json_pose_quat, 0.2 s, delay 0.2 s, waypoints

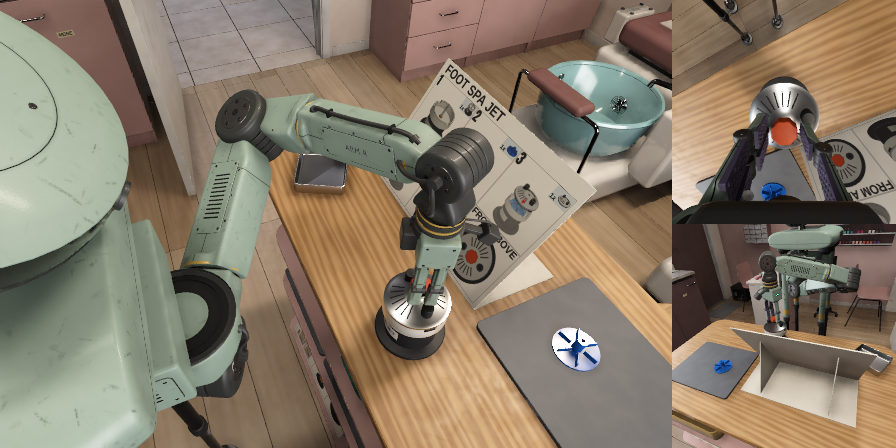R 572 -6 155, 0 0 -100, 43 90 0, 41. Base. Camera 294 -310 752, 25 60 -76, 92 -39 0
{"arm": {"position": [0.572, -0.006, 0.155], "rotation": [0.002, -0.221, -0.975, 0.000], "gripper": 0.041}, "base": [0.000, 0.000, 0.000]}

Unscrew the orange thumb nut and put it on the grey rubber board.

{"arm": {"position": [0.571, -0.007, 0.156], "rotation": [0.002, -0.259, -0.966, 0.000], "gripper": 0.023}}
